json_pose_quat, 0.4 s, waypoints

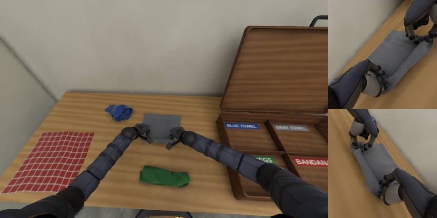R 512 -65 15, 3 0 -100, 91 42 2, 5, tips 15 37 124, 23 57 125, 6 57 124, -10 41 60, -21 39 55. L 539 116 15, 3 0 -100, -93 36 -2, 7, tips 15 -36 123, 24 -58 125, 6 -58 125, -10 -41 61, -21 -40 55. Base. Head 0 50. Camera 127 0 771, 64 0 -77, 0 -100 0
{"right": {"position": [0.512, -0.065, 0.015], "rotation": [0.010, 0.538, 0.843, 0.007], "gripper": 0.005, "thumb": [0.015, 0.037, 0.124], "index": [0.023, 0.057, 0.125], "middle": [0.006, 0.057, 0.124], "ring": [-0.010, 0.041, 0.060], "little": [-0.021, 0.039, 0.055]}, "left": {"position": [0.539, 0.116, 0.015], "rotation": [0.010, -0.567, 0.824, -0.008], "gripper": 0.007, "thumb": [0.015, -0.036, 0.123], "index": [0.024, -0.058, 0.125], "middle": [0.006, -0.058, 0.125], "ring": [-0.010, -0.041, 0.061], "little": [-0.021, -0.040, 0.055]}, "base": [0.000, 0.000, 0.000], "head": [0.000, 0.872]}

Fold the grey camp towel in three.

{"right": {"position": [0.510, -0.066, 0.015], "rotation": [0.008, 0.538, 0.843, 0.001], "gripper": 0.025, "thumb": [0.015, 0.026, 0.124], "index": [0.023, 0.064, 0.126], "middle": [0.006, 0.068, 0.125], "ring": [-0.010, 0.041, 0.064], "little": [-0.021, 0.039, 0.060]}, "left": {"position": [0.539, 0.116, 0.014], "rotation": [0.004, -0.569, 0.822, -0.006], "gripper": 0.023, "thumb": [0.015, -0.026, 0.125], "index": [0.023, -0.065, 0.126], "middle": [0.006, -0.065, 0.125], "ring": [-0.010, -0.041, 0.064], "little": [-0.021, -0.040, 0.057]}, "base": [0.001, 0.000, 0.000], "head": [0.000, 0.875]}
